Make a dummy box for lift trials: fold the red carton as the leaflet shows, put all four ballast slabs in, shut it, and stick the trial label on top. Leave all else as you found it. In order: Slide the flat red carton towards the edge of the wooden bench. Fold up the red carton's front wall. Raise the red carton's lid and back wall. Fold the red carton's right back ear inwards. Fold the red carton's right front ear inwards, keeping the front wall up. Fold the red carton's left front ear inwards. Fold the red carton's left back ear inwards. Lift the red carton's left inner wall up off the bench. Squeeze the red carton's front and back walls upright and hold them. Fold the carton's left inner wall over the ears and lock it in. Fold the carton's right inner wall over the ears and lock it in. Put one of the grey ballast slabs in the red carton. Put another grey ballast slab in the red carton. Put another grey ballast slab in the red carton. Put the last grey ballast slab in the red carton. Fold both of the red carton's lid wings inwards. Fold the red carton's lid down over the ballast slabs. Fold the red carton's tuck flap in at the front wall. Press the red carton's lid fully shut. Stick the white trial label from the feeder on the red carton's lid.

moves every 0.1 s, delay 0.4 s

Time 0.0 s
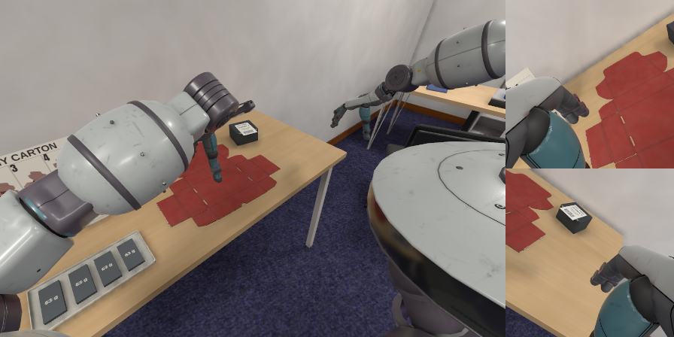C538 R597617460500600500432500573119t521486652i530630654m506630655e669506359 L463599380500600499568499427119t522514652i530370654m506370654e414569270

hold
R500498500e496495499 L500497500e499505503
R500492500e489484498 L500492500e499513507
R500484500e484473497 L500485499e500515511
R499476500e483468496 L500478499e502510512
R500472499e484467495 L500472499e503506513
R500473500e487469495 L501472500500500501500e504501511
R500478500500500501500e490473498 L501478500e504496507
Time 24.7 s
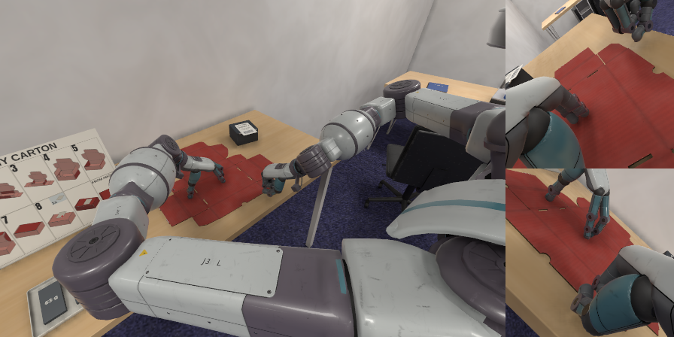C538 R517660415496599513419489558000t547577628i530552580m507550580e634584457 L453660423501600504422503438119t522516650i530370654m506370654e442587300

hold
hold
Lm501504502
hold
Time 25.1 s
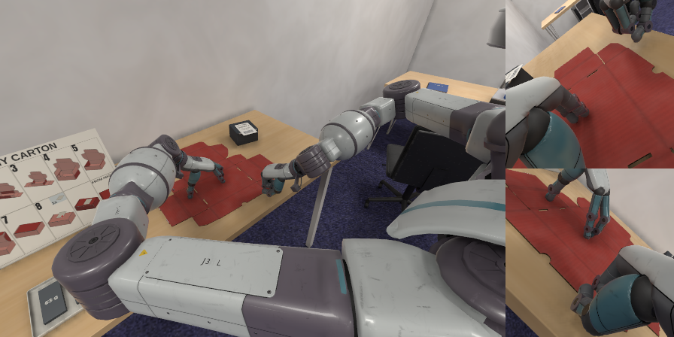C538 R517660415496599513419489558000t547577628i530552580m507550580e634584457 L453660422501600503422503438119t521516650i530370654m506368654e442586300

hold
hold
hold
Lm501504503
Lm501505503
Lt498492502
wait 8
Lm502504502
hold
hold
hold
hold
Lm501505501
hold
hold
R494504500497502496500
R489506494492504491500 Lm501505503
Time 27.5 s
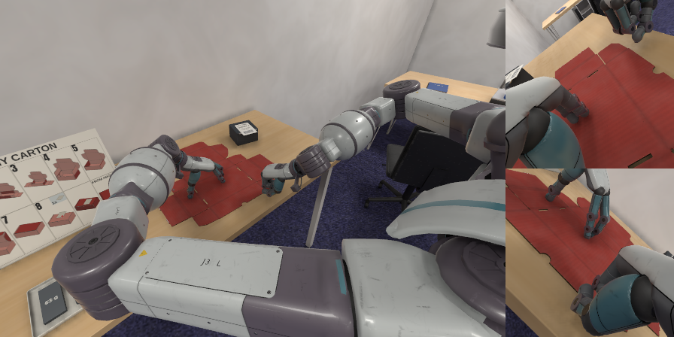C538 R517660415496599513419489558000t547577628i530552580m507550580e634584457 L453660423501600504422503438119t521516651i530370654m506369655e442587300

R485508490489506486500
R485510489488506485500e463495495
R487511492491505488500
R492512497494503493500 Lm501506503
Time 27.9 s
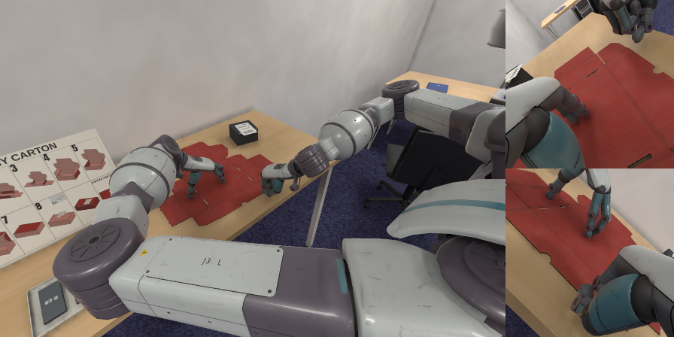C538 R516661414499599511420493560000t547577628i530552580m507550580e633584457 L453660423501600503422503438119t521516651i530370654m506369653e442586300

R495510503
R494506508
R492505511t499503499
R491505511
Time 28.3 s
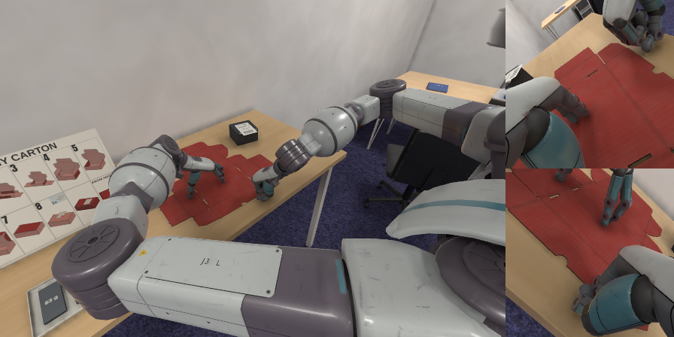C538 R512664409517598496426515565000t547577628i530552580m507550580e620583456 L453660423501600503422503438119t521515651i530370654m506369654e442586300

R492505510t499504499
Rt499505498 Lm502507503
hold
Rt499508495
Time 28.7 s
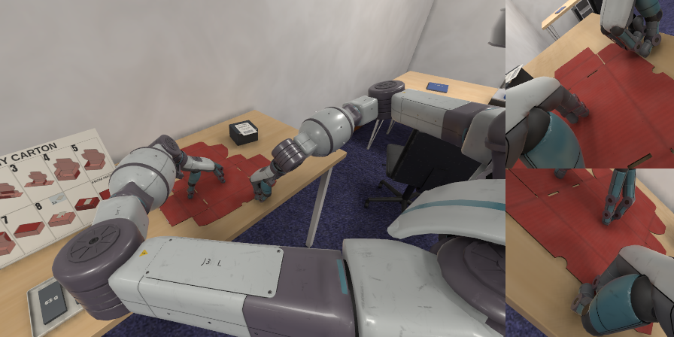C538 R511665410518598495426517565000t547578627i530552579m507550580e619583455 L453660422501600504422503438119t521515651i530370654m505369654e442586300

hold
Rt499509494
R495505507t499510494
R495503507t499511493 Lt499493501
R494501507500501499500t498511492
R494499507501501500500t498512491 Lm503507502
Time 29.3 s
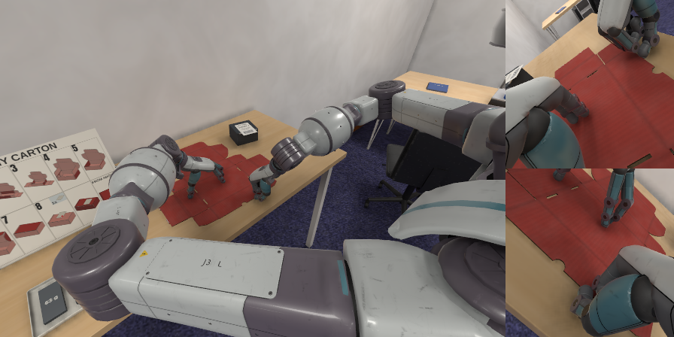C538 R510664411517598495425516564000t547576629i530552580m507550580e619583455 L453660422501600504422503438119t521515651i530370654m505369655e442587300

R494496507502501501500t498513490 Lt499493501
R495495507502501501500t498514489 Lt499492502
R495496507501501501500t498514488e500494501 Lm502508503
Rt497514487e500495501 Lt499492502
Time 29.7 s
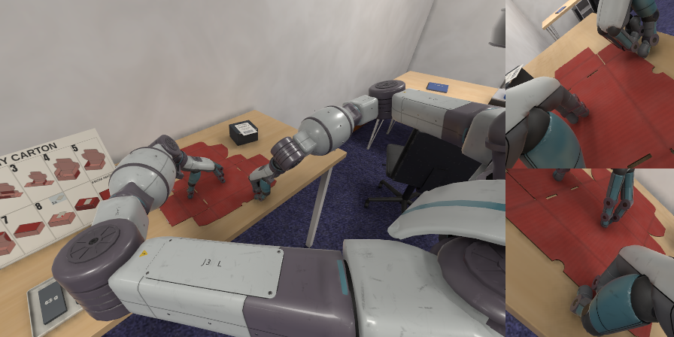C538 R510664411517598495425517564000t547576630i530552580m507550580e619583456 L453660422501600504422503438119t521515651i530370654m505369655e442587300

Rt497515487
Rt497515486 Lt499491502
Rt497516485
Rt497516484 Lm502506502
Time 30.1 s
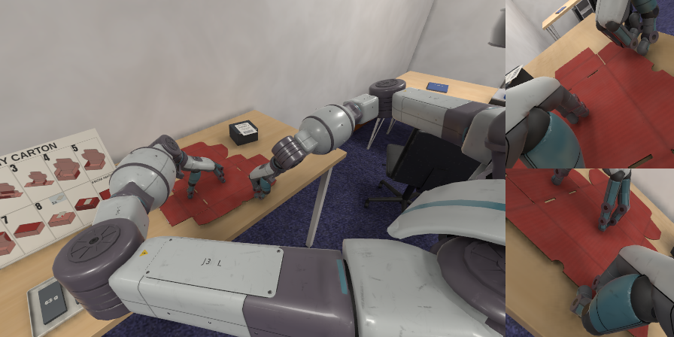C538 R510662412516599497425514564000t548576631i530552580m507550580e619582456 L453660423501600504422504437119t521517650i530370654m506370654e442587300

R493497508503501503500
R492492510506501507500t497517483
R491489511508501510500t497512487 Lm503507502
R492491509509501510500t499502499
R490492512510501511500t499500501i500499501e504501501
R487494515510500512500t500499502e505501501
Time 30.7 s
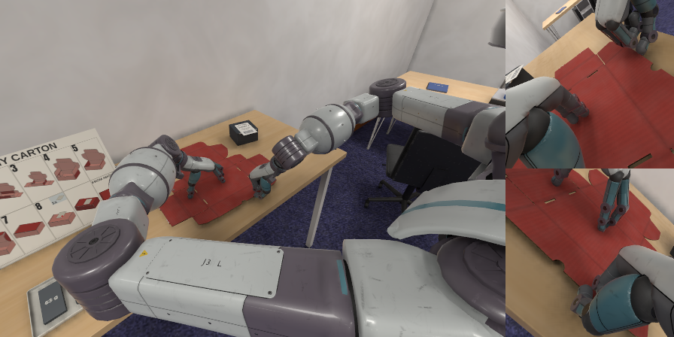C538 R510661412515599498425512564000t547579628i530552580m507550580e619581456 L453660423501600504422503437119t521516651i530370654m505369655e442587300

R485497519509497511500e508502501
R483499521508495510500e510503501
R482502524506493508500e511502501
R481505524504492506500e510502501 Lm503508503
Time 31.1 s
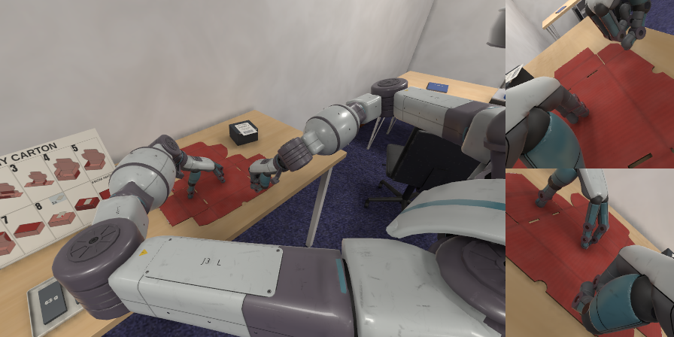C538 R506656416500599511425493566000t547579626i530553579m507550580e621581456 L453660423501600504422503437119t522516651i530370654m506369654e442587300

R481506523503495504500t499502499i500499500e506502501 Lt498493501
R484506519502498503500e501503500
R495503506500500501500e501501500
R507502491498500499500e504499501
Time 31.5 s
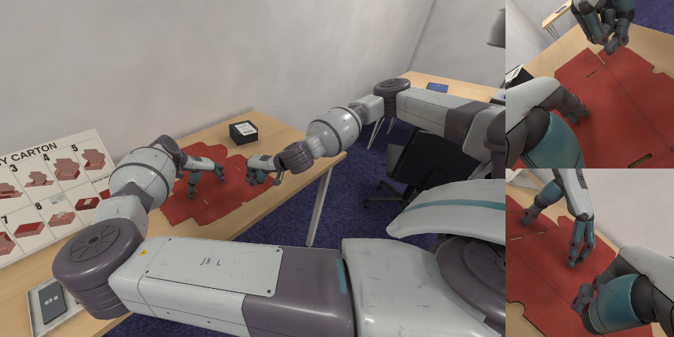C538 R500654424486597522424475559000t547578627i530553579m507550580e625582457 L453660423501600504422503437119t522515651i530370654m506369654e442586300

R514502483497500497500 Lt497492502
R516505481497500495500
R517510480496500493500e502499501
R521514479494500492500e502498500 Lt498491502
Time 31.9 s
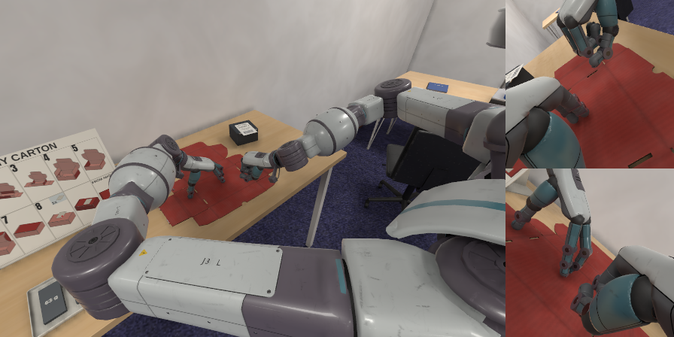C538 R494655431481595524422470555000t547578627i530553579m507550580e626583457 L453660423501600504422503437119t522516651i530370654m506369654e442586300

R532516483494500491500e514499502
R541516488494500492500e525498503
R530512494496500494500e521499503
Lt497492501
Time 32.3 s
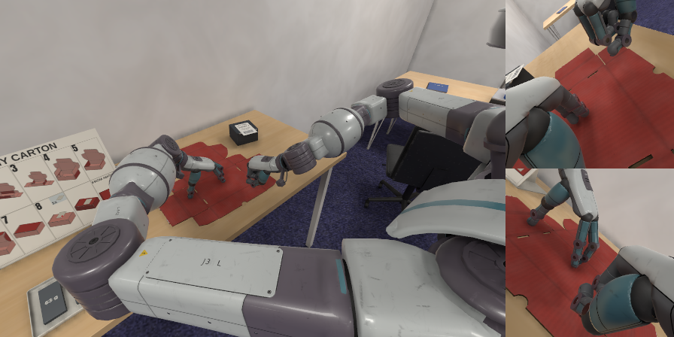C538 R502656422486597520421477556000t547578627i530553579m507550580e627582457 L453660423501600504422504437119t521517650i530370654m506371655e442587300

R498503502
Lm503507502
hold
hold
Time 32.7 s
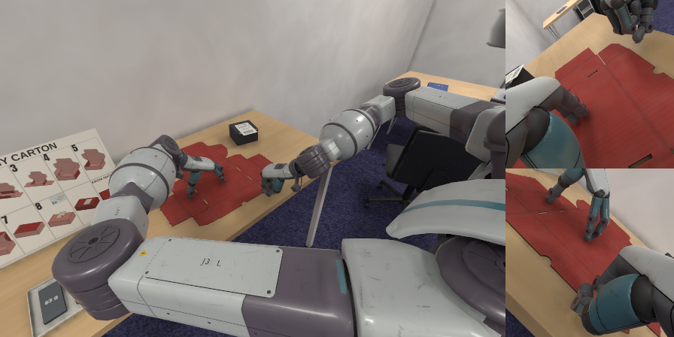C538 R517661415495599513419488557000t547578627i530553579m507550580e634582457 L453660423501600504422504437119t521516651i530370654m506370655e442587299

hold
hold
hold
hold
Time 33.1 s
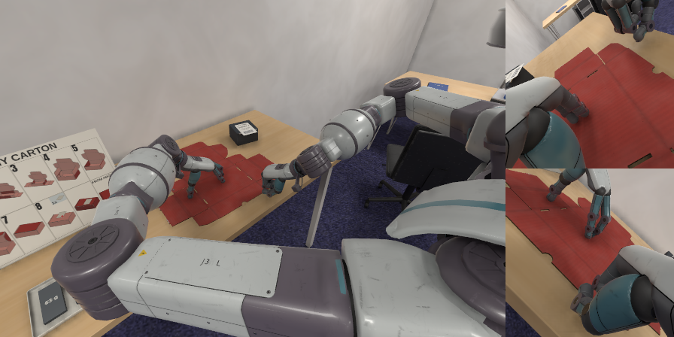C538 R517661415496599513419489557000t547578627i530553579m507550580e634582457 L453660423501600504422503437119t521516650i530370654m506369654e441586300

hold
hold
hold
hold
hold
Lm503508503
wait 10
Lm503509503
hold
hold
Lm503509502
hold
hold
hold
hold
hold
Lm503509503
hold
hold
hold
hold
hold
hold
hold
hold
hold
L500527497
L498524497497502499500
L496520496497501499500m503509503
L494516496
R499502500500500500500 L495512495498501499500m502511503
R503503492501499502500 L502512489
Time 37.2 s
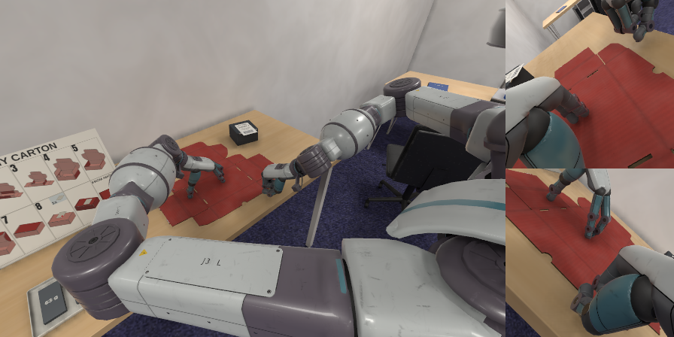C538 R517661415496599513419489557000t547578627i530553579m507550580e634582457 L453660423501600504422503437119t521516650i530370654m506369654e442586300

R508505483502499504500 L509512482499500500500m501513502
R512506478503499505500e502513498 L515513477t500496501m501512502e497499478
R513506476504499505500e500512498 L518513475498500500500t505497501e496498478
R512505477504498504500 L519513475498500499500t508498501m502509501e497499479
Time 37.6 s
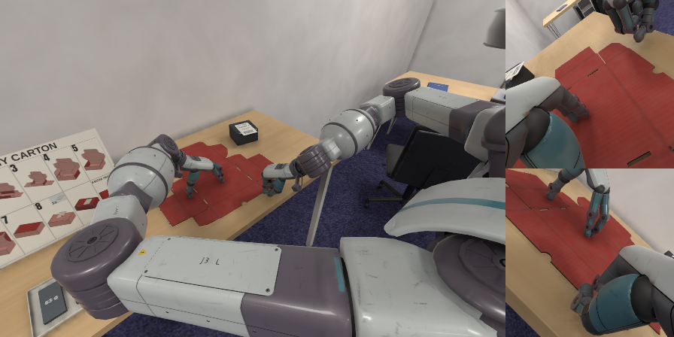C538 R517661415496599513419489558000t547578627i530553579m507550580e634582457 L452660422502600502423503436119t521513651i530370654m507367655e441586299

R512506477503498504500 L518513476t509498501m502507501
R512506478503499504500 L518513476497500499500t511499501m502504500
R512507477503499505500 L518513476497499499500t511499501m502502500
R512506477503498505500e498517495 L519513475t511499501m503500501
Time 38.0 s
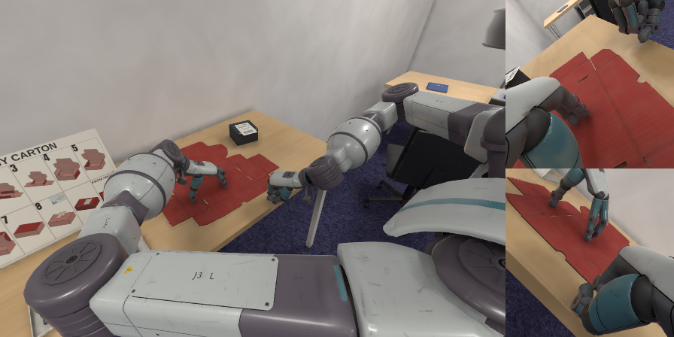C538 R521662407489598517419482556000t547578627i530553579m507550580e635586457 L456660416501600504424503435118t514510651i530370654m505373656e440585291

R511506479503498504500e497514496 L518514477498499499500t511499501m503499501
R507504487502499502500 L512517484t510499501m503499501
R502503495501500501500 L504521492t508498501m502498501
L500525497
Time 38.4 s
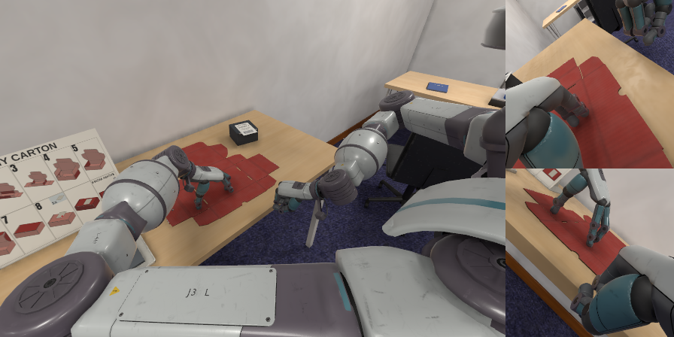C538 R526664398482596520419474553000t547578627i530553579m507550580e636594455 L463660407501600503425503434117t517510651i530370654m505376655e438584282

L500529497m502497501
hold
L500529496m501495501
Lm501494501
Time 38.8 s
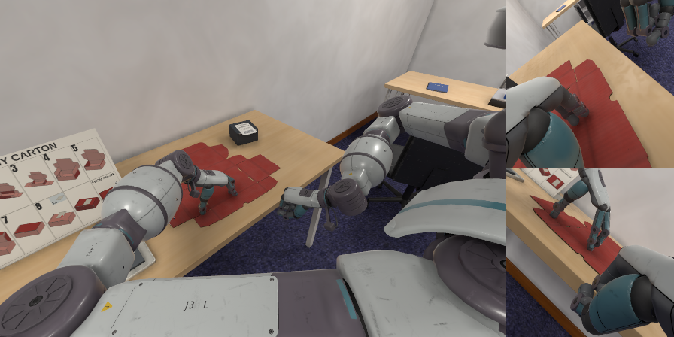C538 R529664392478595523420469551000t547578627i530553579m507550580e635598454 L467660402500600504425503434119t522512651i530370654m506374655e438583277

hold
Lm500493501
Lt505498501m500492501
R498501501 Lm499491501
Lm499491500
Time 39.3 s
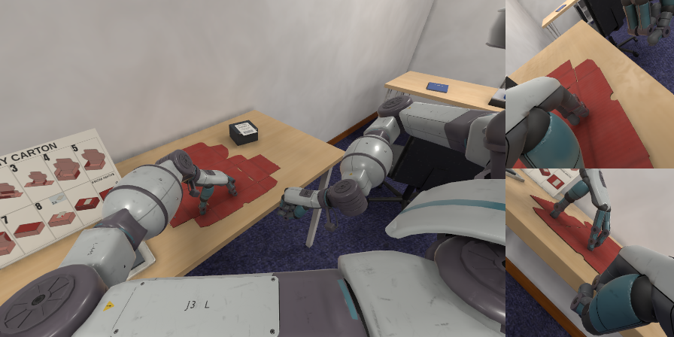C538 R529665392478595523420469551000t547578627i530553579m507550580e635598454 L467660403500600503425502434119t523512651i530370654m507374654e438584277

Lm499490500
R497502502 Lm499489500
Lt505498500m499488500
hold
Lm499487500
Lt508498501m498487500
Lm498486500
Lt507498501m498487499
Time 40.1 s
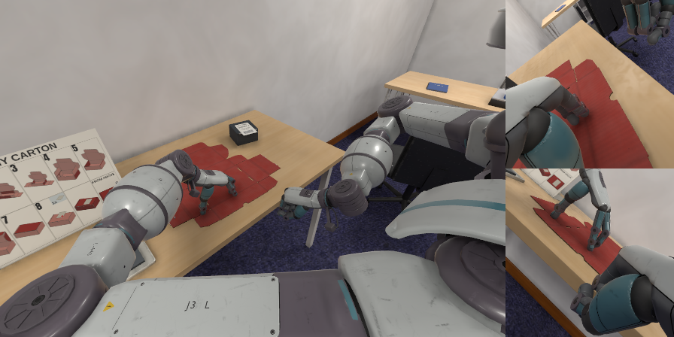C538 R529664391478595524420469551000t547578627i530553579m507550580e635598454 L467660402500600503425502434119t522511652i530370654m507373654e438584277

Lt505497501
hold
Lm499495500
Lm500497500
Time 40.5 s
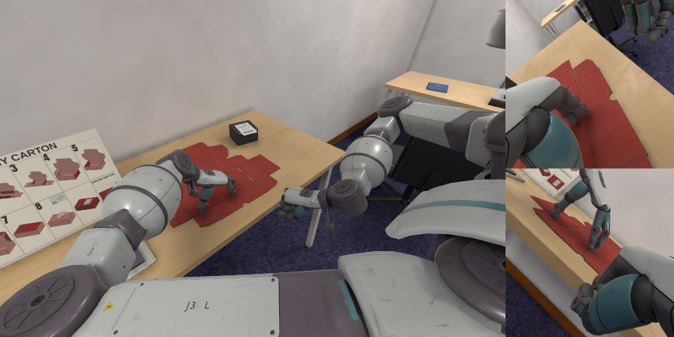C538 R529664391478595524420469551000t547578627i530553579m507550580e635598454 L467660402500600503425502434119t522511651i530370654m506368655e438584278

Lm500498501
Lm500499501
Lm500500501
Lm500501502
Lm500502502
Lm500503502
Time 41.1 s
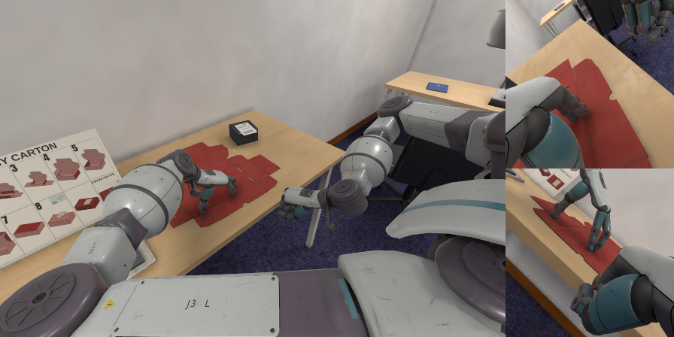C538 R529664391478595523420469551000t547578627i530553579m507550580e635598454 L467660402500600503425501434119t522512651i530370654m505364654e438583278

Lt504496501m500504502
Lm500505502
Lm500506502
Lm501507502
Lm501508503
Lm501508503
Lm501509503
Lm501510503
hold
Lt503495501m501511503
Lm501512503
hold
Lm501513504
R498495516498498497500 L498522497m501514504
R498486537497495494500e532461511 L497515498498501498500m501515504e501503502
R497480553496493493500e543447512 L496507500498502498500e501500503
R497480556495492492500e542447508 L496499501499502499500m501516503e500497504
R493483555496491493500e535454504 L495491503499502500500t500495501m501515502
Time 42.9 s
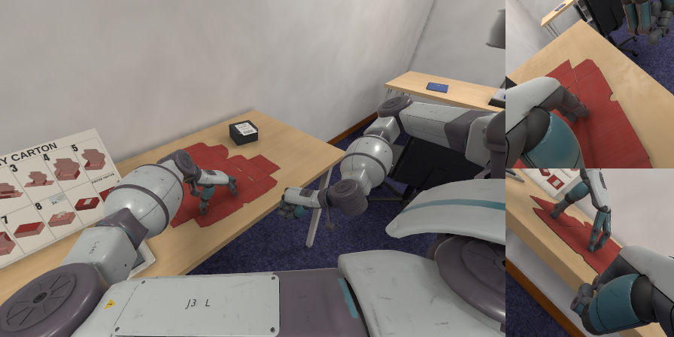C538 R529664391478595523420469551000t547578627i530553579m507550580e635598454 L467660403500600503425502434119t522514651i530370654m505366654e438584278

R488487555497491494500e525461502 L493484504499502500500t498499501
R483493554497490494500e513468501 L485483508t497503500m500495498
R480498554498490495500e502472501 L474489512500500499500t497504500m499489498
R477501554498489495500e493475501 L466495515501500499500t498504500m499489498
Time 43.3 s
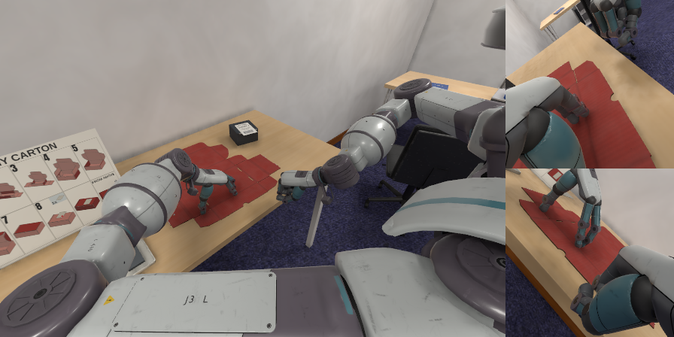C538 R529659409485597518413479545000t547578628i530553579m507550580e648581458 L466659403502600502424503435118t525510652i530370654m506373656e438583278

R477503553498489495500e486476501 L463499515501499498500
R476501553499489496500e481473501 L462499515501499499500
R477502552499490496500e472470500 L463499514501499499500
R478501550499490496500 L464498514502499499500
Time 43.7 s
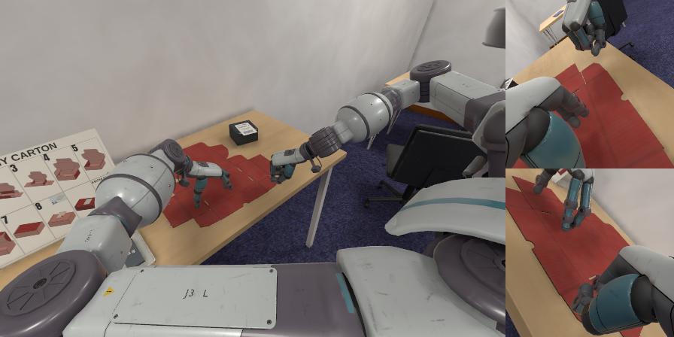C538 R523655430492599513406488533000t547578628i530553579m507550580e654567458 L460653406502600502423503437118t523511652i530370654m507376656e438581282

R479501547499490496500 L466499513
R480502546499491496500 L467501512501499499500
R479501546500491496500 L468500513
R480502546500491496500e482527501 L468501513501499500500
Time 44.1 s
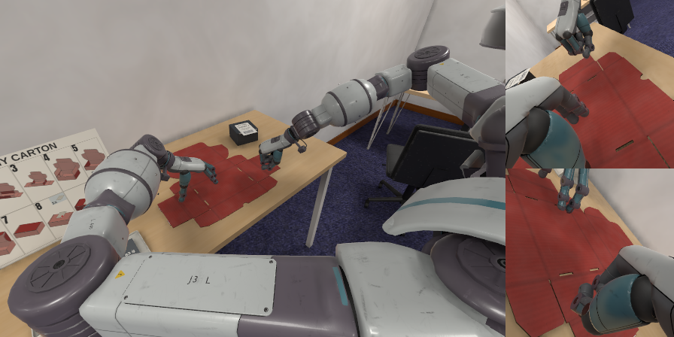C538 R515656452497599511402495518000t547578628i530553579m507550580e646555459 L445652413505600504423506436119t522514652i530370654m506370655e439582289

R480504546500491496500 L471504512501499500500
R483509544499491496500 L476509510
R487514531500493498500 L486513507
R493521517500496499500 L493515503e503503509
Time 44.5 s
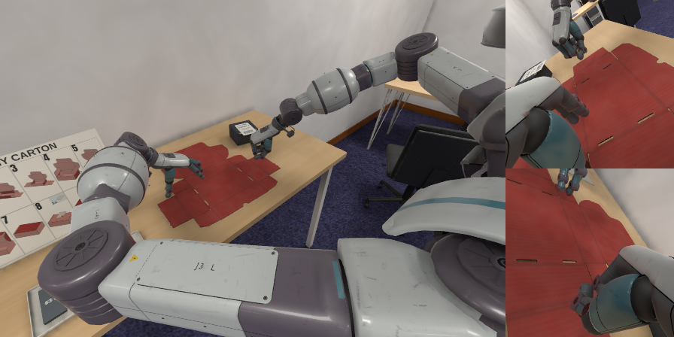C538 R507656471502600509400502504000t547578628i530553579m507550580e633549458 L432652418508600506424510435119t522514652i530370654m506370655e441585298

R497521506 L498514500e501503504
R499517501 L499511499e501504501
R500510500 L501507500e501504500
R501505500501500500500 L500503500e500501500
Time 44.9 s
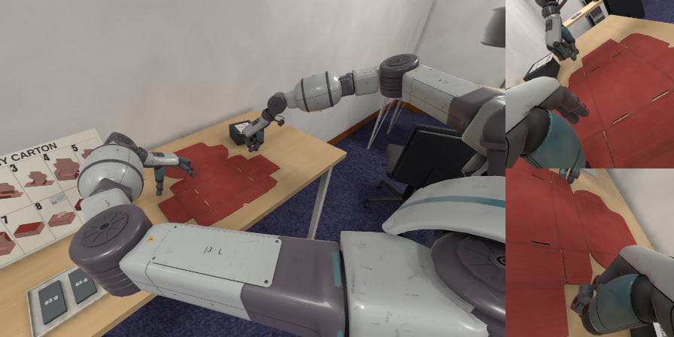C538 R500659488506600508401507492000t547578628i530553579m507550580e625564458 L422655423508599507425511435119t522514652i530370654m506370655e444587307

Rt499502499
hold
Rt499502499
Rt498503499
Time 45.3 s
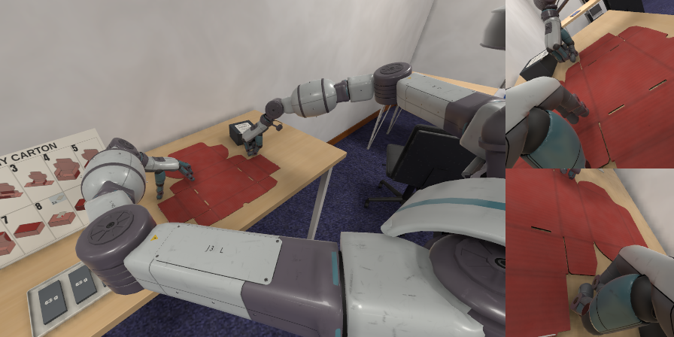C538 R499666489506599508401507491000t547578627i530553579m507550580e622569458 L422659423508599507425510435119t522514652i530370654m506370655e444588308

L500502500
Rt498503498
Rt498504498
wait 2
R507503497t498504498 L506502498
R513503492e512492502 L513502494
R516503487t498504498 L517502487
R515502483 L517501482501499499500t501499500
